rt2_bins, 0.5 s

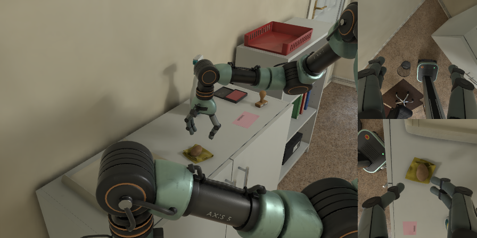R 442 -436 106, 2 -2 -100, 82 -58 3, 53, tips 0 -36 145, 12 35 146, -12 35 147. L 656 237 267, 0 0 -100, 0 -100 0, 126, tips 0 75 145, 12 -74 147, -12 -74 147. Camera 624 555 778, -8 -85 -52, -99 10 0

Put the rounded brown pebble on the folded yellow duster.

0 125 130 145 128 128 128 145 128 128 128 128 128 128 128 128 128 128 128 128 128 128 128 0 128 128 128 128 128 128 128 128 128
